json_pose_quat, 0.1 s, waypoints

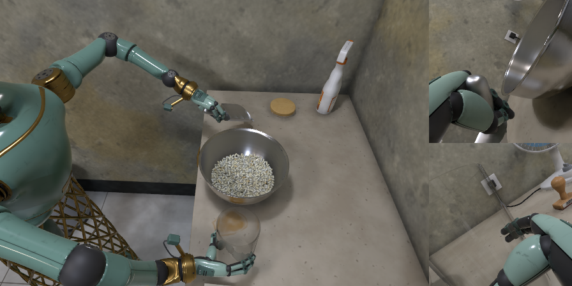R 560 -101 65, 58 79 -20, 81 -59 1, 81, tips 13 -17 99, 18 89 103, 3 88 106. L 504 291 130, 54 -1 -84, -71 53 -46, 0, tips 12 -41 101, 17 -37 103, 6 -42 103. Camera 522 -409 771, -3 68 -73, 100 5 0
{"right": {"position": [0.560, -0.101, 0.065], "rotation": [0.283, -0.690, -0.352, -0.566], "gripper": 0.081, "thumb": [0.013, -0.017, 0.099], "index": [0.018, 0.089, 0.103], "middle": [0.003, 0.088, 0.106]}, "left": {"position": [0.504, 0.291, 0.130], "rotation": [0.244, -0.461, 0.841, -0.141], "gripper": 0.000, "thumb": [0.012, -0.041, 0.101], "index": [0.017, -0.037, 0.103], "middle": [0.006, -0.042, 0.103]}}

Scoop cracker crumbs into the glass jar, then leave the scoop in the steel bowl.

{"right": {"position": [0.561, -0.101, 0.065], "rotation": [0.283, -0.694, -0.351, -0.561], "gripper": 0.080, "thumb": [0.012, -0.013, 0.101], "index": [0.017, 0.078, 0.106], "middle": [0.004, 0.076, 0.106]}, "left": {"position": [0.502, 0.286, 0.142], "rotation": [0.262, -0.434, 0.849, -0.150], "thumb": [0.018, -0.063, 0.088], "index": [0.015, -0.018, 0.091], "middle": [0.004, -0.034, 0.098]}}
